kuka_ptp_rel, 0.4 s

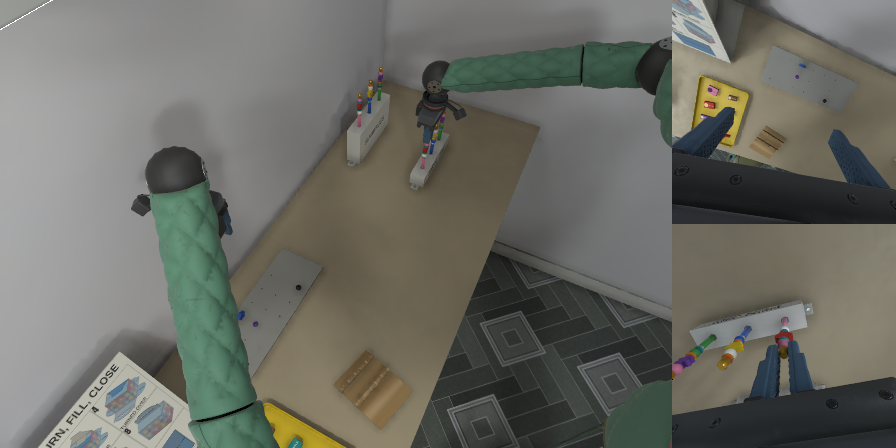R joints 64 87 -84 83 91 -70 5, 606 -859 172, 0 0 -100, 17 99 0, 11. L joints 71 0 -51 70 56 -116 55, 888 -150 421, 0 0 -100, 0 -100 0, 110. Torso joints 835. Base. Camera 501 206 1123, 22 -56 -80, -94 -33 -2

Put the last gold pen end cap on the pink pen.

R: PTP_REL {A1 0.50, A2 -0.08, A3 -0.52, A4 -0.13, A5 0.13, A6 -0.08, A7 46.23}
R: GRIP(7.7)
